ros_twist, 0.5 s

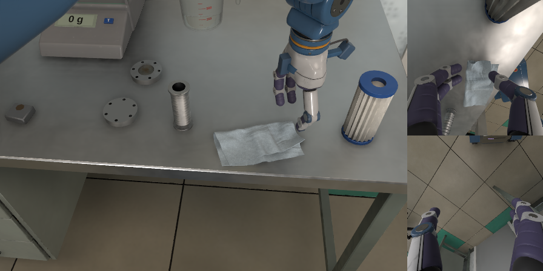R 659 -225 92, 0 0 -100, 0 100 0, 126, tips 0 -75 146, 12 74 147, -12 74 147. L 662 247 61, 1 2 -100, -40 -91 -2, 48, tips 0 33 145, 12 -32 147, -12 -32 146. Camera 252 -32 565, 38 52 -77, 78 -63 -4

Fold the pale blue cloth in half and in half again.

right_twist: {linear: {x: 0.000, y: 0.000, z: 0.000}, angular: {x: 0.00, y: 0.00, z: 0.00}}
right_gripper: {position: 0.126}
right_thumb: {thumb_x: 0.000, thumb_y: 0.000, thumb_z: 0.000}
right_index: {index_x: 0.000, index_y: 0.000, index_z: 0.000}
right_middle: {middle_x: 0.000, middle_y: 0.000, middle_z: 0.000}
left_twist: {linear: {x: 0.000, y: 0.036, z: -0.032}, angular: {x: -0.02, y: 0.01, z: -0.22}}
left_gripper: {position: 0.019}
left_thumb: {thumb_x: 0.000, thumb_y: -0.012, thumb_z: 0.000}
left_index: {index_x: 0.000, index_y: 0.010, index_z: 0.000}
left_middle: {middle_x: 0.000, middle_y: 0.010, middle_z: 0.000}
